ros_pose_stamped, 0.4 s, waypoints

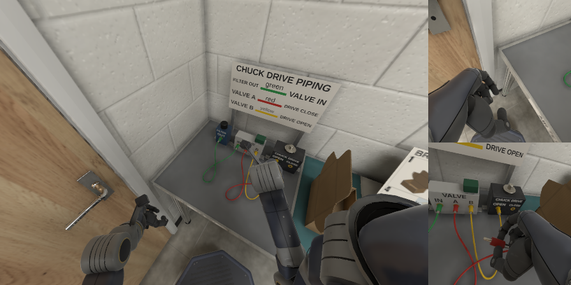R 379 -248 149, 29 14 -95, 35 -93 -3, 3, tips 18 33 106, 21 57 107, 7 46 63, -11 43 55, -23 42 51. L 316 129 93, 13 -57 -81, -75 -59 30, 15, tips 17 -26 106, 17 -68 107, 6 -43 74, -10 -40 66, -22 -39 59. Base. Camera 108 -16 674, 65 -14 -74, -20 -98 0
right_pose: {position: {x: 0.3787, y: -0.2484, z: 0.1491}, orientation: {x: -0.971, y: -0.176, z: -0.159, w: 0.043}}
right_gripper: {position: 0.0030}
right_thumb: {thumb_x: 0.0183, thumb_y: 0.0335, thumb_z: 0.1062}
right_index: {index_x: 0.0209, index_y: 0.0574, index_z: 0.1073}
right_middle: {middle_x: 0.0066, middle_y: 0.0455, middle_z: 0.0627}
right_ring: {ring_x: -0.0107, ring_y: 0.0435, ring_z: 0.0552}
right_little: {little_x: -0.0226, little_y: 0.0417, little_z: 0.0509}
left_pose: {position: {x: 0.3160, y: 0.1292, z: 0.0927}, orientation: {x: 0.874, y: -0.374, z: 0.180, w: 0.250}}
left_gripper: {position: 0.0150}
left_thumb: {thumb_x: 0.0168, thumb_y: -0.0258, thumb_z: 0.1064}
left_index: {index_x: 0.0173, index_y: -0.0683, index_z: 0.1074}
left_middle: {middle_x: 0.0064, middle_y: -0.0432, middle_z: 0.0739}
left_ring: {ring_x: -0.0098, ring_y: -0.0405, ring_z: 0.0658}
left_little: {little_x: -0.0217, little_y: -0.0392, little_z: 0.0591}
base: {forward: 0.0000, left: 0.0000, turn_left: 0.000}

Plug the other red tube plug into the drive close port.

right_pose: {position: {x: 0.3753, y: -0.3098, z: 0.1240}, orientation: {x: -0.987, y: 0.047, z: -0.155, w: 0.008}}
right_gripper: {position: 0.0004}
right_thumb: {thumb_x: 0.0193, thumb_y: 0.0401, thumb_z: 0.1035}
right_index: {index_x: 0.0210, index_y: 0.0480, index_z: 0.1011}
right_middle: {middle_x: 0.0067, middle_y: 0.0455, middle_z: 0.0628}
right_ring: {ring_x: -0.0100, ring_y: 0.0430, ring_z: 0.0558}
right_little: {little_x: -0.0222, little_y: 0.0416, little_z: 0.0512}
left_pose: {position: {x: 0.3160, y: 0.1294, z: 0.0927}, orientation: {x: 0.874, y: -0.374, z: 0.180, w: 0.251}}
left_gripper: {position: 0.0154}
left_thumb: {thumb_x: 0.0163, thumb_y: -0.0260, thumb_z: 0.1066}
left_middle: {middle_x: 0.0064, middle_y: -0.0432, middle_z: 0.0740}
left_ring: {ring_x: -0.0098, ring_y: -0.0405, ring_z: 0.0653}
left_little: {little_x: -0.0216, little_y: -0.0391, little_z: 0.0591}
base: {forward: 0.0001, left: -0.0001, turn_left: 0.000}
